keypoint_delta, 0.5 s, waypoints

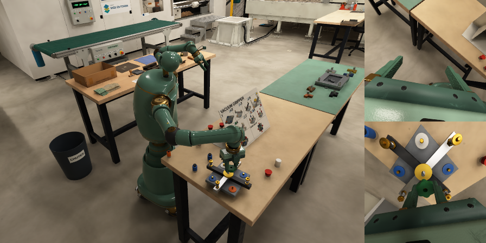R 204 825 824, 1 100 0, 96 0 29, 36. L 168 676 1855, 60 79 -15, -25 0 -97, 110. Base. Camera 953, -2 55 84, 100 5 0

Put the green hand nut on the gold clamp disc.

R494506518510500503491500497 L500500500 B500500500
